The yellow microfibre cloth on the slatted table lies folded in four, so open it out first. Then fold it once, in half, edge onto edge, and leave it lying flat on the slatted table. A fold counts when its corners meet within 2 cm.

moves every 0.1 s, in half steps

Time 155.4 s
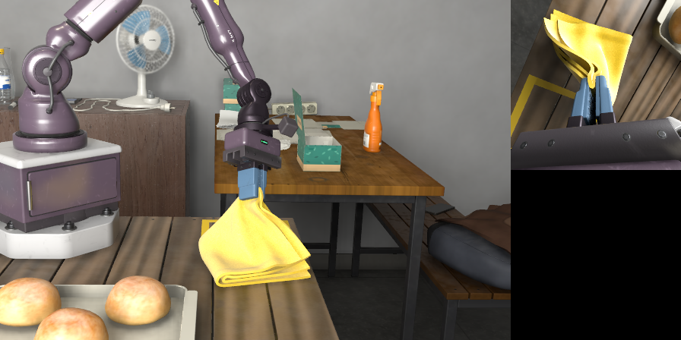C514 R501573511500587450426466442005e460469548

R444488496494576473500e482478475
R442492497496576472500e485480469
R442496497496576472500e486482472
R444498498496576472500e487484476
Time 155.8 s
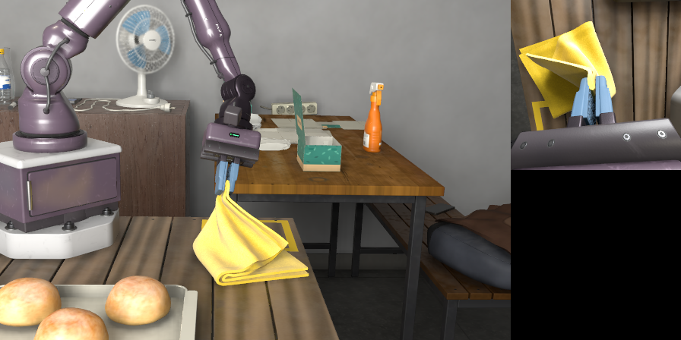C514 R489571511490586449402483492005e457465542

R442504499496576472500e489488486
R438510498496576474500e491492498
R436518498496576474500
R434526498497578476500
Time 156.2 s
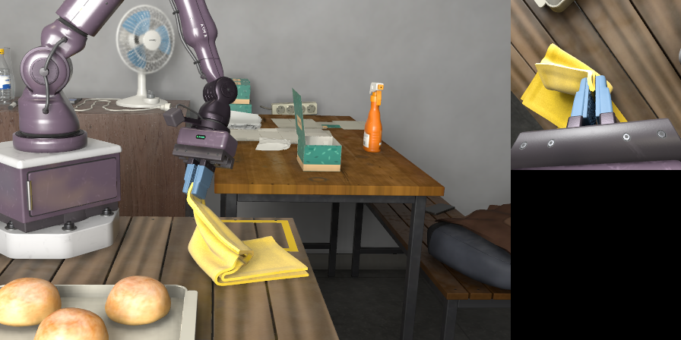C514 R476573510480587455411503546005e455463541

R434534496497578476500
R434538496495576477500
R436540498495572479500
R442540499496564480500
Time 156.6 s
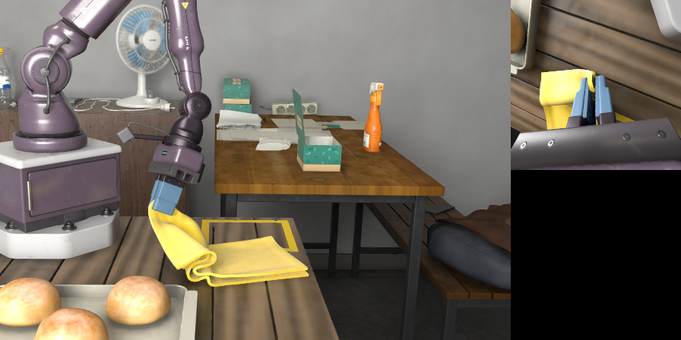C514 R463580510473590465446516582005e458466542

R451542499494552483500
R457544499493538487500
R463544498492528492500
R465544500492526492500
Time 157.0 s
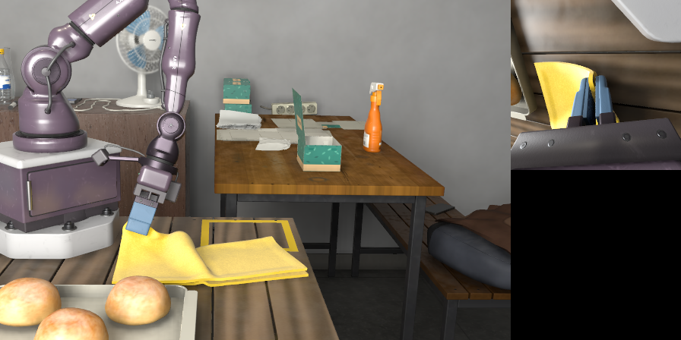C514 R453590509472591470480525595005e466475546

R471534500494520493500
R485516499497510497500
hold
R500500500
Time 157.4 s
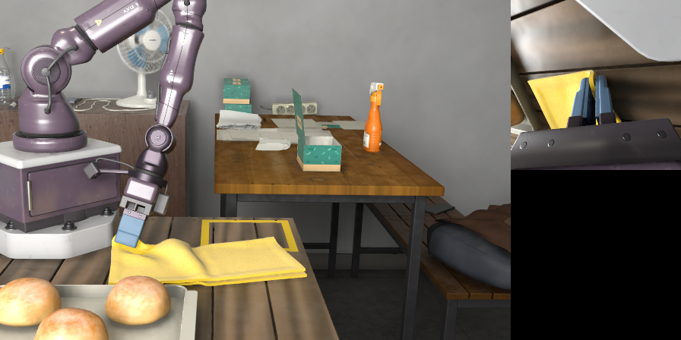C514 R448595509472591470492529595005e470480547

hold
R500500500500500500529
hold
hold
hold
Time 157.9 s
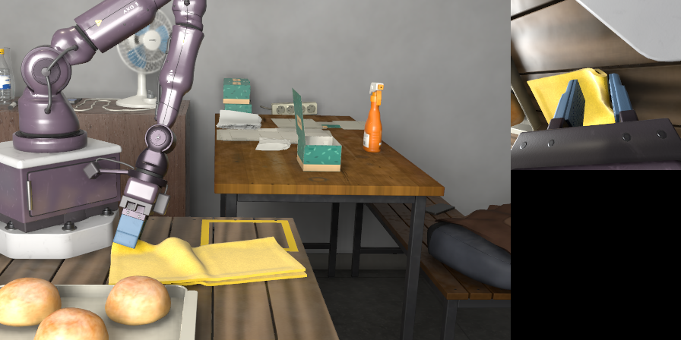C514 R448595509472591470492529595034e470480547

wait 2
R505486505
R513456513e459456526
R526440517504494499503
R538444514515478501500
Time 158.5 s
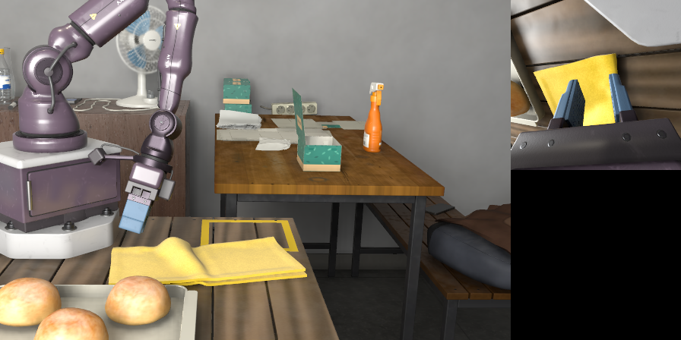C514 R451588511473592471491528596037e463472551

R550458505525458503505
R560472495533442503500
R565482489540434503506
R567486489542432503500
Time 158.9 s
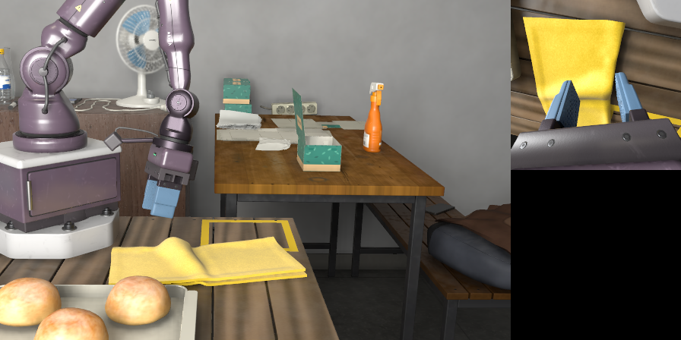C514 R463581511480597484454505589048e455463536

R570488491537430500503
R572494492530426497500
R575502496521424495503
R578508499513422493500
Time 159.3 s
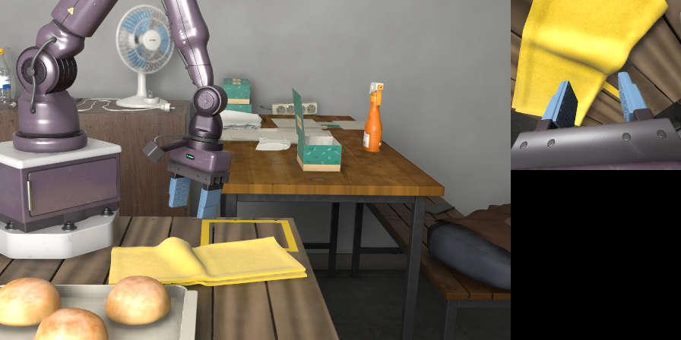C514 R479580510486599497415489551054e455464522

R580512501508422490503
R580514501508422488500e521528465
R580516501510422488503
R580514501508422488500
